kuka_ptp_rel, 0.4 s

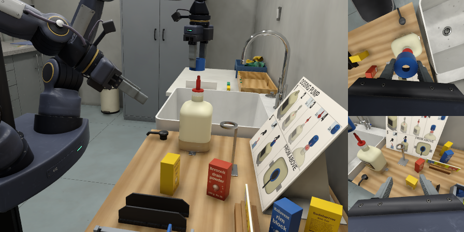R joints -61 -4 -34 131 -58 14 41, 422 -77 270, 69 39 -61, 48 -87 0, 66. L joints -27 32 -34 64 -3 88 151, 533 239 301, 0 1 -100, 44 90 1, 50. Torso joints 505. Base. Camera 618 -718 454, -15 93 -34, 98 17 3

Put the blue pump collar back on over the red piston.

L: PTP_REL {A1 0.40, A2 1.40, A3 -1.16, A4 -1.04, A5 1.26, A6 0.16, A7 5.25}
L: GRIP(40.2)
